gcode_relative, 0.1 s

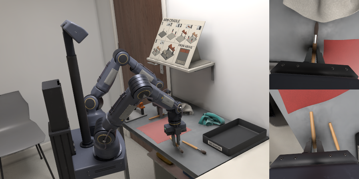R 432 -222 35, 0 0 -100, 100 -2 0, 13. L 497 192 17, 0 0 -100, 20 -98 0, 13. Base. Camera -103 -1548 913, 23 91 -35, 95 -28 -11

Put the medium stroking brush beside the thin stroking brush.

T1 G91 G1 X-0.9 Y10.3 Z3.4 A0.1 B0.1 C0.7 S8.8
T2 G91 G1 X-2.6 Y-0.8 Z3.1 A0.0 B0.0 C0.0 S9.1
